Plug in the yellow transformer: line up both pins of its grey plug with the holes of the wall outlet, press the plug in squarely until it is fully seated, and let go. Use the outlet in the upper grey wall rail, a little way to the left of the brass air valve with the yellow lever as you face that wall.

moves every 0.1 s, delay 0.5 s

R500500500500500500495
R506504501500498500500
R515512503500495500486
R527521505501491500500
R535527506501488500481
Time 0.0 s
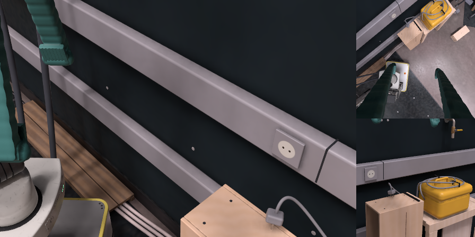C540 R450586358500600500497500400190e372541441

R541532506501487500500
R542533507501487500487
R542533507501486499500
R542532508501486498486
R542533507502486498500
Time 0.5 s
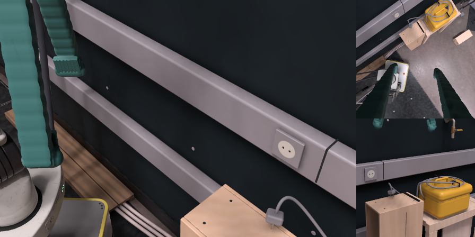C540 R460594360499600501509501400169e376541440

R542533507502486498487
R542533506502486498500
R541532507501487498486
R542533507501487499500
R542532508501486499486
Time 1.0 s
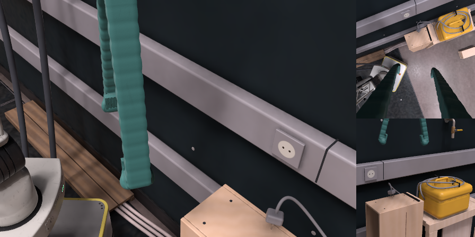C540 R480610364497600501531502405148e384543436

R543533507501486498500
R541532507502487498486
R542533507502487499500
R542533506501486499486
R542532507501486498500
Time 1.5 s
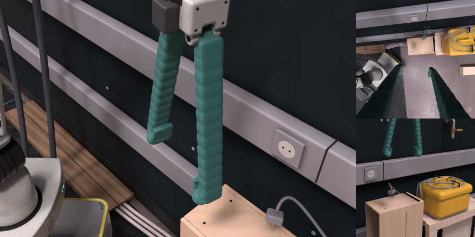C540 R503628367495600503554505416127e398546431

R541532507501486498486
R542534507501486499500
R541533507501487499486
R541533508502487499500
R540534509502486498489
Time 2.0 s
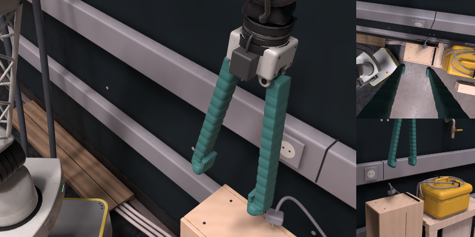C540 R525645371494600503574507433102e416553426

R534535511501486498500
R522533515501488499495
R513529515501490499500
R506523514500492499500
R502512509500495498500
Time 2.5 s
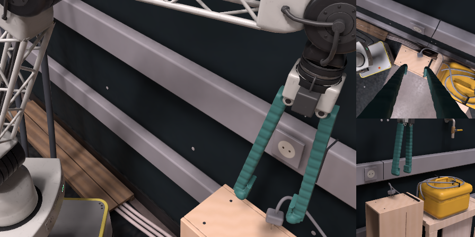C540 R547663375492600504588509454081e436562423

R500505504
hold
hold
hold
R500507504500501500496
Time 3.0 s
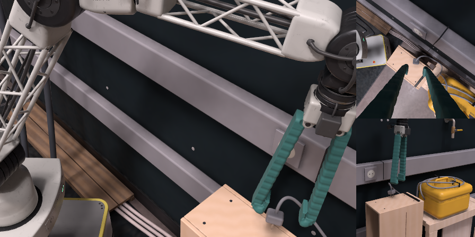C540 R556679383491600504596509473072e445567424

R501515509500501500490
R502522513499501500500
R501524514499501500484
R501523512499501500500
R501520509500501500483
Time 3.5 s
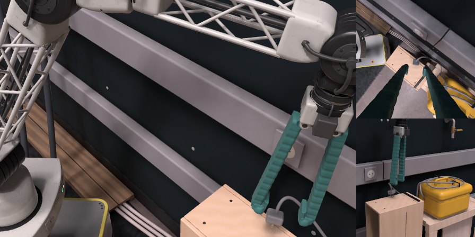C540 R557679383493600504596508473072e444566424

R501515507
R500510504
R500504502
hold
hold
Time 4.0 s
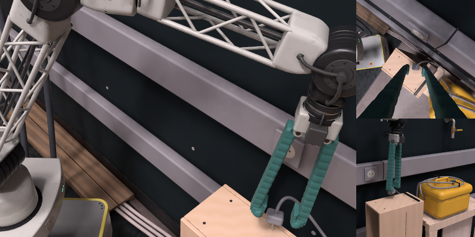C540 R557691389492600503595509471058e445566427

R500500500500500500460
R500500500500500500460
R500500500500500500460
hold
R500500500500500500460
R500500501500500500460
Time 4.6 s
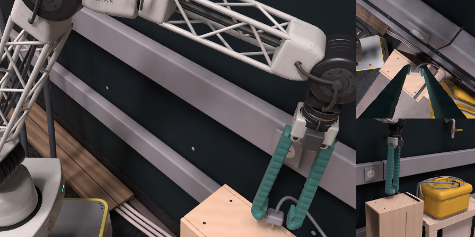C540 R557695391492600503595509471053e446566428

R500500501500500500490
R500500500500500500490
R500500500500500500490
hold
hold
hold
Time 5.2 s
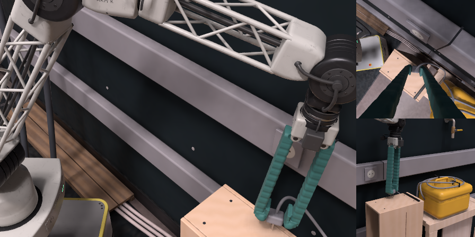C540 R557695391492600503595508471039e446566428

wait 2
R499496501503502500500
R499492503506505501500
R499488504509508501500
R500486505511511502500
R499485506513512502500
R499489507515513502500
R499493507515513502500
R499495506515513503500
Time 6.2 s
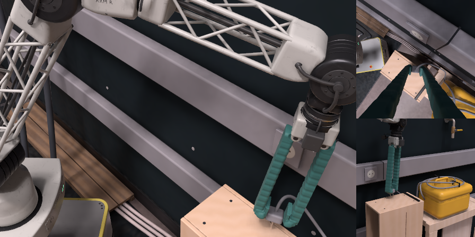C540 R557693392492599509594511467039e446567425

R499495506515512503500
R499496507515512502500
R499496507515513502500
R499495507515513501500
R499496506514513501500
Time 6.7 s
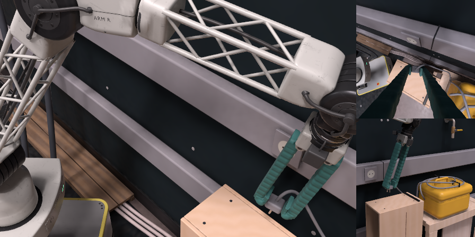C540 R557687395493594533583524450039e449572413

R499496506514513502500
R499496507514513502500
R498496506514513502500
R498495507514513502500
R499495506514513502500
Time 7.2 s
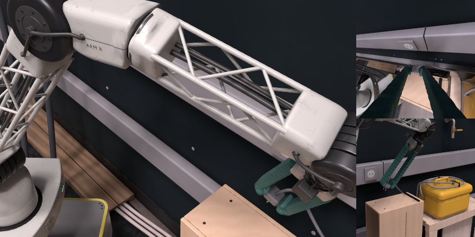C540 R556685399499584555570540441039e448574404

R499496507514513502500
R499496506514513502500
R499496506514513502500
R498495506513512502500
R498495507513512502500
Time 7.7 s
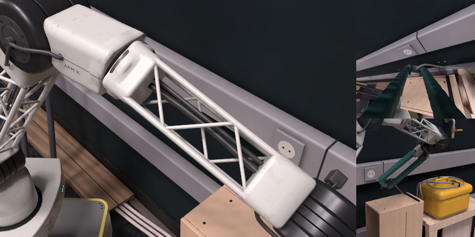C540 R556683402513565574552560439039e442575395

R498495507513513502500
R499496507513513502500
R498496507513512502500
R498495507513512502500
R498495507513513502500
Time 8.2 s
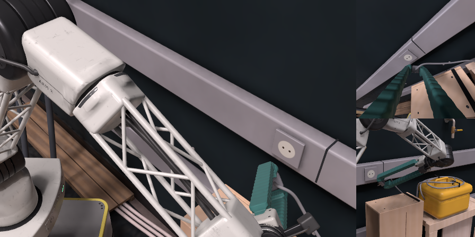C540 R556681405530546584535577446039e436573390

R498495507513513502500
R498496508513512502500
R498495508513512502500
R498495508513512502500
R498495508513512502500
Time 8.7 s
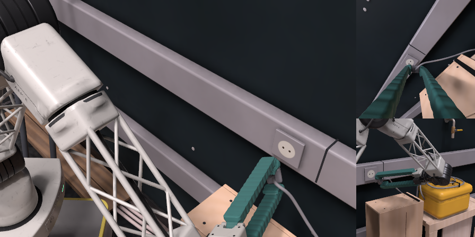C540 R556679408547528584521589459039e431571389

R499495509513512502500
R499495509512511502500
R500495510510509502500
R500495509508508502500
R499495508507506501500
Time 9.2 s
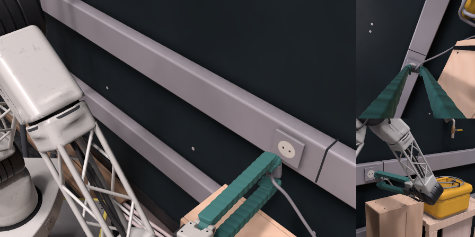C540 R556677411568508573509598481039e426568390

R498496506505505501500
R499497505503503501500
R499497505501501500500
hold
hold
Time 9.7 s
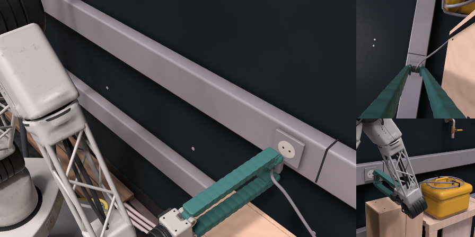C540 R556676414579498561504600499039e426567393

hold
hold
R503498502
R508497501
R510496501
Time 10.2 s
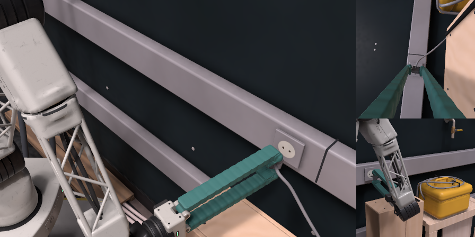C540 R556675415583495556503600504039e425565395

R509497501
R508497501
R507497501
R504498501
hold
hold
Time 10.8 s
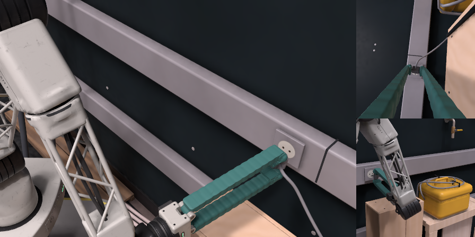C540 R560674414582495556503600504039e427566395

hold
hold
R501499504
R502500505
R503500505
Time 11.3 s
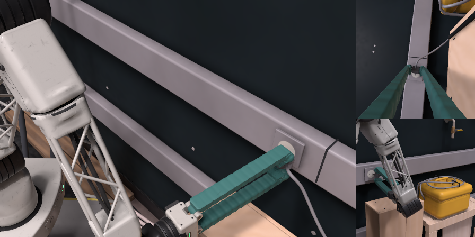C540 R562674413583495556503600504039e428566396

R502499505
R501499506
R501499506
hold
hold
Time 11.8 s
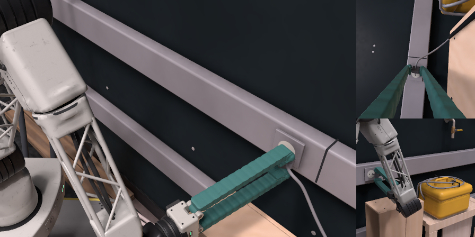C540 R563674414583495556503600504039e428566396

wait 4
R499499504
R500499505
hold
R500499505
R500499506
hold
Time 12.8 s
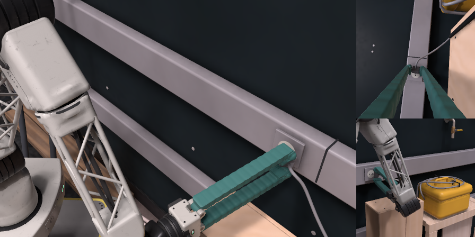C540 R564674415583495556503600504039e429566397

R499499500500500500500
R499499501
R499499502
hold
R499499503
hold
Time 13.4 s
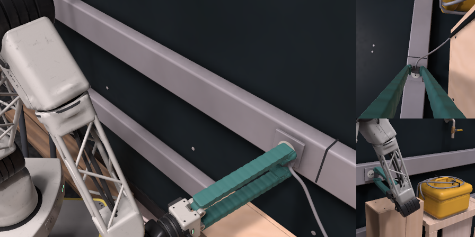C540 R564674415583495555503600504039e429566397

R499499504
R498499505
R498499506499498499500
R498499507499494499500
R498498508500489499500
R498498508500485499500
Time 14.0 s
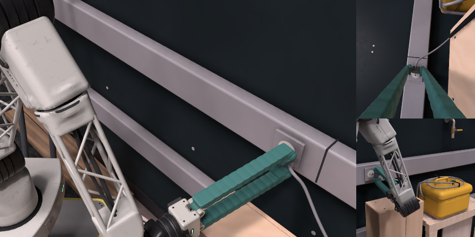C540 R564674415583495555503600504039e428566397

R498498508499485499500
R499498508500489499500
R499498508
hold
hold
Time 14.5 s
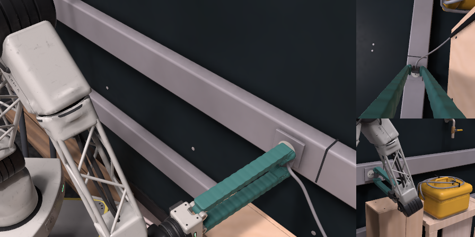C540 R564674415580495560503600504039e430568394

hold
hold
R498498508
R497498509500499499500
R496498510
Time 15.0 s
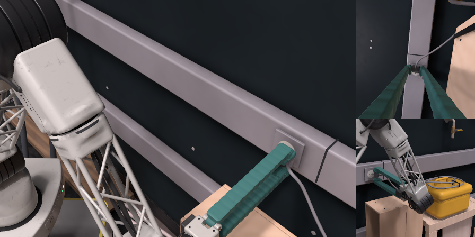C540 R563674416571495570503600504039e434572389

R496498511500499499500
R496497511500502499500
R497497512499506498500
R496497513499509498500
R497497512499510498500
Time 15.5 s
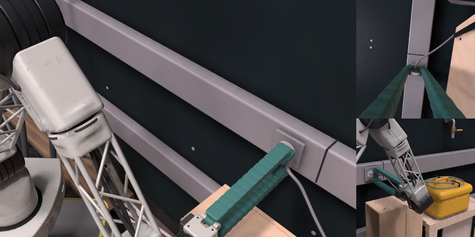C540 R563674416571495570503600504039e434572390

R498497511499506499500
hold
hold
hold
hold
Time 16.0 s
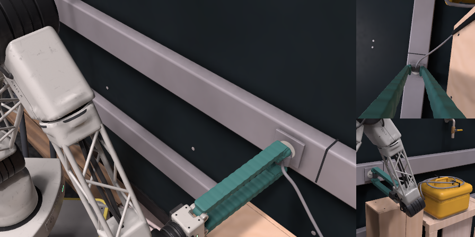C540 R561674418579494562504600504039e430568395

hold
R499496510499504498500
R498496512499509498500
R498496514499512498500
R498496514499510499500
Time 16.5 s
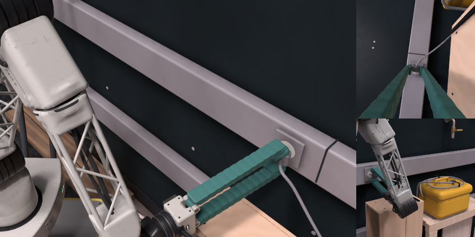C540 R561674419582495557504600503039e428566398

R499495513499507498500
R500495511498506498500
R499495511498503499500
R498496510499502499500
hold
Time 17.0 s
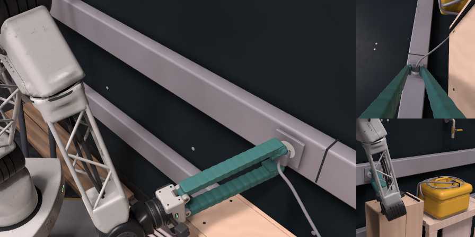C540 R560674420590494544506600502039e426562404

hold
R498496507499499499500
hold
hold
R498496508500500498500
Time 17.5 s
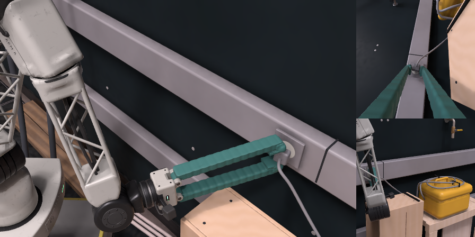C540 R561674422594494533506600501039e425560412

R499496509502501497500
R499496510503502496500
R499497510502502496500
R499496510501502497500
R499496510501501498500
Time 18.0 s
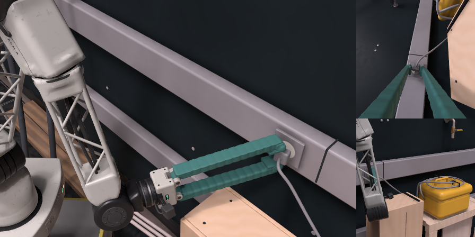C540 R561674422595493532507600501039e426560412

R499496510500500499500
hold
hold
hold
hold
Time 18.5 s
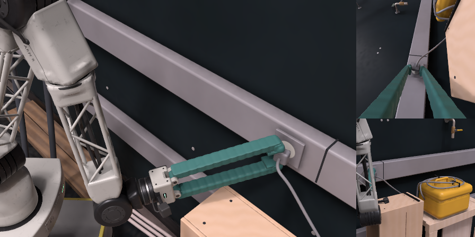C540 R561675423596487525512599505039e433563413

R499495509498499499500
R499496510498500500500
R500496510498501500500
R500496511498500500500
R501495510498499500500
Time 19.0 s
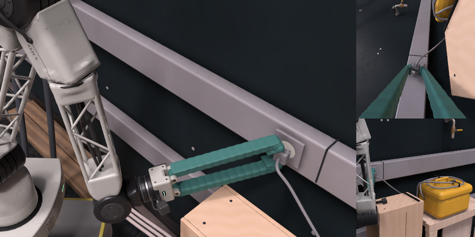C540 R561675423596487523512599506039e433563413

R501495510498499500500
R501495509498499500500
hold
hold
hold
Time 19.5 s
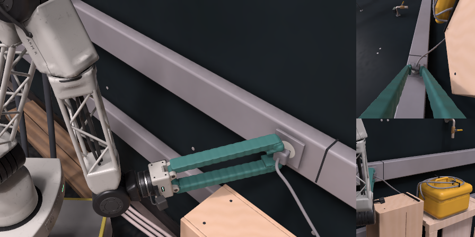C540 R561675424597489521511599504039e432562416

hold
R500496508
R500497508
R500497507
R500498506
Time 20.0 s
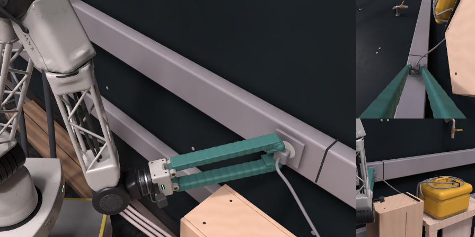C540 R561675424597490520510599503039e430560418

hold
hold
R500498507
hold
hold
hold
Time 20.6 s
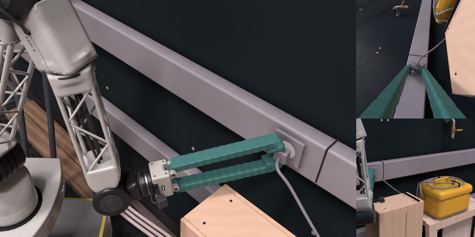C540 R561675424597489521510599503039e431561417

hold
R500498506
R500498505
R500499504
R500499503
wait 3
R500499505
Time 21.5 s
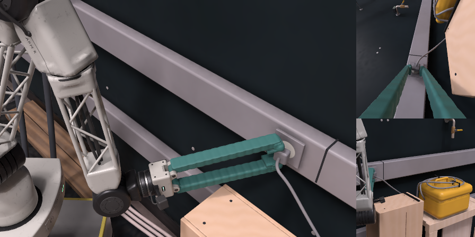C540 R561675424597489521511599503039e432561416

hold
hold
R500499504
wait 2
R500499504499499500500
R500499503500497499500
R500500503500496499500
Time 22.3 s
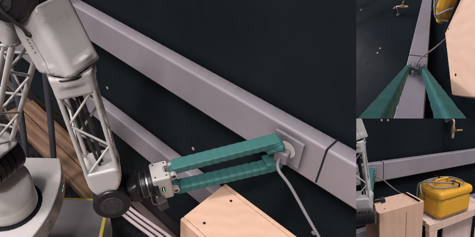C540 R561675424597489521511599503039e432562416

R500500503500497499500
R500499503500499500500
hold
hold
hold
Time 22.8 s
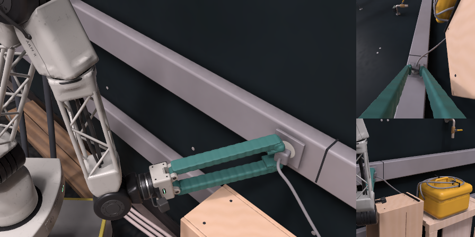C540 R561675423597488523511599504039e433562414

hold
hold
hold
hold
hold
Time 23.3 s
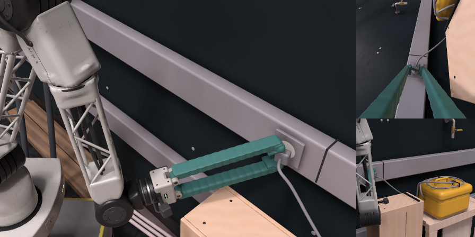C540 R561675423596487526512599505039e434564412

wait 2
R500499505500501500500
R500499507500502500500
R500498508500502500500
R501498509499501500500
R501498509
R502498509
R503498510
R503498511
hold
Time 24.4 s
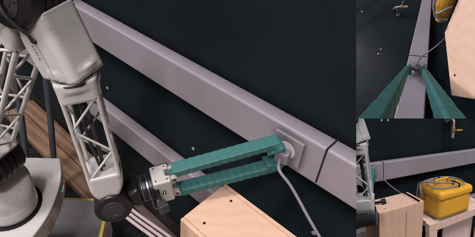C540 R561675423597487521513599506039e435563414

hold
hold
R503498509500499499500
hold
hold
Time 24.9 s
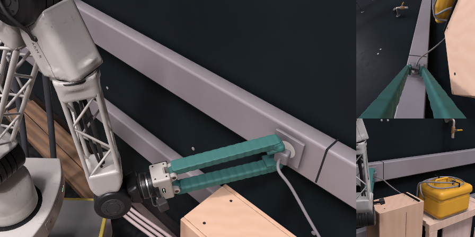C540 R561675424597487520512599505039e435563416

R501498505499494500500
R499498500498489500500
R499497497498489500500
R499497497497492500500
R498497495497492500500
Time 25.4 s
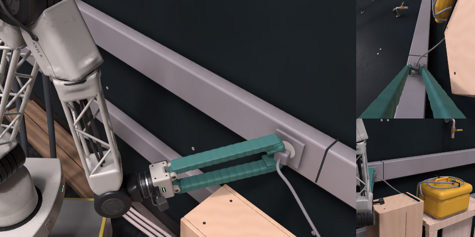C540 R561675424597487520512599505039e435563416

R497498490496489500500
R496499485493488499500
R496502483490488498500
R495504483487489497500
R497505490486488496500
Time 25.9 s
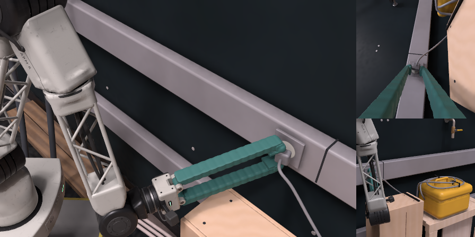C540 R561675423592490538509599504039e430564406

R499505495486488495500
R500505497486488495500
R500505495486488495500
R499505493487489495500
R499505492487489495500
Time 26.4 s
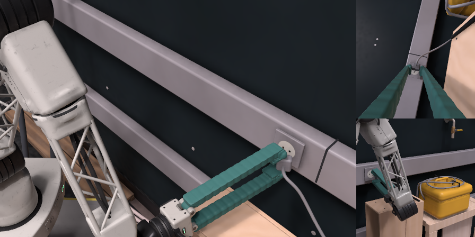C540 R560676416582495557511599493039e428567395

R499505492487489495500
R499505492486488495500
R499505493486488495500
R499505493487488495500
R499505492487489495500
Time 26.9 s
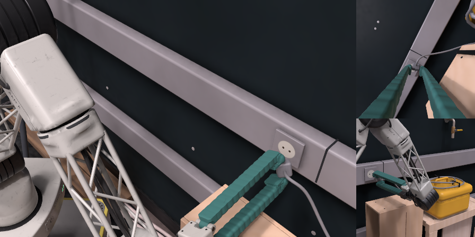C540 R559679413566506575524593472039e431572388

R499505492487489495500
R499505492487488495500
R499506492487488495500
R499505492487488495500
R499505492486488495500
